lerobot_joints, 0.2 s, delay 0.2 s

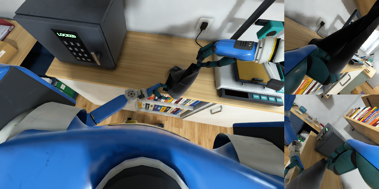R joints 5 90 -4 137 119 -39 -35, 387 -164 1161, 12 32 -94, 32 88 34, 0, tips 15 44 122, 21 55 124, 4 56 123. L joints -4 21 -45 100 98 -22 -6, 354 -109 905, -24 -95 -19, -97 25 -1, 24, tips 15 -27 124, 21 -66 125, 4 -67 125. Torso joints 727. Base. Camera 107 8 1491, 36 6 -93, 17 -99 0
{"right_j1.pos": 5.1, "right_j2.pos": 89.9, "right_j3.pos": -4.0, "right_j4.pos": 137.4, "right_j5.pos": 118.9, "right_j6.pos": -39.0, "right_j7.pos": -34.6, "right_grip.pos": 0, "right_thumb_x.pos": 15.2, "right_thumb_y.pos": 44.5, "right_thumb_z.pos": 121.5, "right_index_x.pos": 21.0, "right_index_y.pos": 54.8, "right_index_z.pos": 123.9, "right_middle_x.pos": 4.3, "right_middle_y.pos": 56.2, "right_middle_z.pos": 123.3, "left_j1.pos": -3.5, "left_j2.pos": 21.0, "left_j3.pos": -44.5, "left_j4.pos": 99.7, "left_j5.pos": 98.3, "left_j6.pos": -22.1, "left_j7.pos": -6.0, "left_grip.pos": 25, "left_thumb_x.pos": 14.9, "left_thumb_y.pos": -27.1, "left_thumb_z.pos": 124.1, "left_index_x.pos": 21.0, "left_index_y.pos": -66.1, "left_index_z.pos": 125.4, "left_middle_x.pos": 4.3, "left_middle_y.pos": -66.8, "left_middle_z.pos": 124.9, "t1.pos": 726.5, "forward.pos": 0.0, "left.pos": 0.0, "turn_left.pos": 0.0}

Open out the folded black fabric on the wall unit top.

{"right_j1.pos": 5.1, "right_j2.pos": 90.0, "right_j3.pos": -4.0, "right_j4.pos": 137.5, "right_j5.pos": 119.0, "right_j6.pos": -39.0, "right_j7.pos": -34.6, "right_grip.pos": 0, "right_thumb_x.pos": 16.7, "right_thumb_y.pos": 48.1, "right_thumb_z.pos": 119.8, "right_index_x.pos": 20.6, "right_index_y.pos": 50.0, "right_index_z.pos": 122.0, "right_middle_x.pos": 4.3, "right_middle_y.pos": 56.1, "right_middle_z.pos": 123.3, "left_j1.pos": -3.5, "left_j2.pos": 21.0, "left_j3.pos": -44.5, "left_j4.pos": 99.7, "left_j5.pos": 98.3, "left_j6.pos": -22.1, "left_j7.pos": -6.0, "left_grip.pos": 12, "left_thumb_x.pos": 15.0, "left_thumb_y.pos": -32.2, "left_thumb_z.pos": 124.1, "left_index_x.pos": 21.0, "left_index_y.pos": -57.6, "left_index_z.pos": 125.4, "left_middle_x.pos": 4.3, "left_middle_y.pos": -60.0, "left_middle_z.pos": 124.9, "t1.pos": 726.6, "forward.pos": 0.0, "left.pos": -0.2, "turn_left.pos": 0.0}
